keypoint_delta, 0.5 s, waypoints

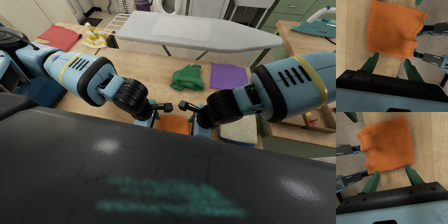R 91 448 147, -23 97 5, 20 0 98, 70. L -54 448 161, 20 98 -4, -20 0 -98, 70. Base. Head 11 63. Camera 1324, 0 89 46, 100 0 0

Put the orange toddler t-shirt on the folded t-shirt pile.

R500500500500500500500500500 L500500500 B443503500 E501500
